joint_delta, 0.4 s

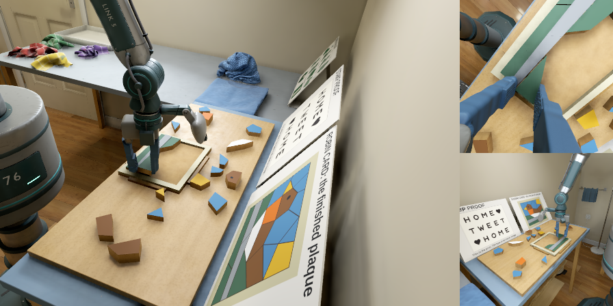R joints -31 36 124 0 21 81, 410 225 51, 0 0 -100, 76 64 0, 36. Torso joints 255. Camera 887 -199 554, -41 71 -58, 83 55 9

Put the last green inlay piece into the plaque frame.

R499499503500498501497
